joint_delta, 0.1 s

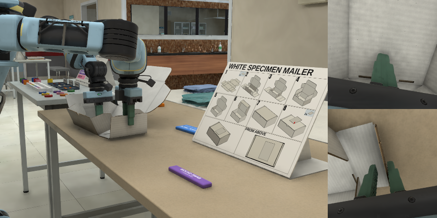R joints 111 45 -101 107 84 -77 62, 476 -209 60, 0 1 -100, 1 -100 -1, 20. L joints 123 17 -125 94 -80 50 -24, 486 62 16, 0 -13 -99, -100 8 -1, 0. Torso joints 424. Base. Camera -138 -1355 331, 54 82 -17, 83 -55 0

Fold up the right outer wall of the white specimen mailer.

R501495500494502495499489 L488498496492497492495501 B500500500
